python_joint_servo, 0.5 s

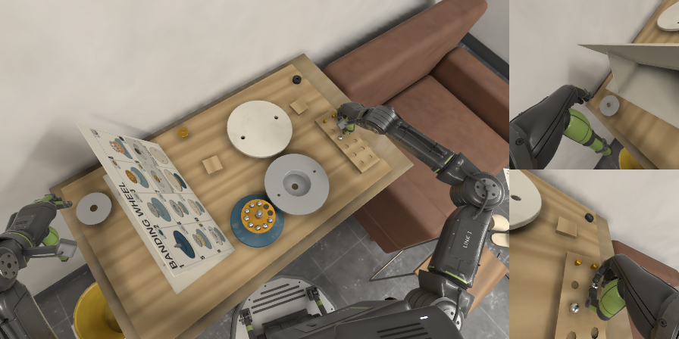R joints 109 46 -109 79 78 -58 44, 633 -301 25, 1 -1 -100, 100 -10 1, 3, tips 18 33 106, 18 58 108, 6 44 70, -10 40 62, -21 40 56. L joints 121 74 -78 73 90 -95 -5, 450 522 220, 0 -1 -100, -100 9 0, 96, tips 15 12 123, 21 -106 124, 4 -106 125, -13 -107 122, -28 -104 102. Torso joints 256. Base. Camera 201 222 904, 37 -19 -91, -30 -95 8
right.servo_j([1.894, 0.811, -1.909, 1.382, 1.368, -1.008, 0.763])
right.gripper.move(0.003)
right.move_thumb(0.018, 0.033, 0.106)
right.move_index(0.018, 0.058, 0.108)
right.move_middle(0.006, 0.044, 0.070)
right.move_ring(-0.010, 0.040, 0.062)
right.move_little(-0.021, 0.040, 0.056)
left.servo_j([2.110, 1.299, -1.368, 1.280, 1.574, -1.659, -0.082])
left.gripper.move(0.096)
left.move_thumb(0.015, 0.012, 0.123)
left.move_index(0.021, -0.106, 0.124)
left.move_middle(0.004, -0.106, 0.125)
left.move_ring(-0.013, -0.107, 0.122)
left.move_little(-0.028, -0.104, 0.102)
torso.move(0.256)
base.move(0.000, 0.000, 0.000)

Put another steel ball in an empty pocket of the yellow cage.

right.servo_j([1.899, 0.810, -1.904, 1.379, 1.373, -1.016, 0.756])
right.gripper.move(0.000)
right.move_thumb(0.018, 0.038, 0.103)
right.move_index(0.019, 0.051, 0.105)
right.move_middle(0.006, 0.044, 0.064)
right.move_ring(-0.010, 0.041, 0.058)
right.move_little(-0.021, 0.041, 0.052)
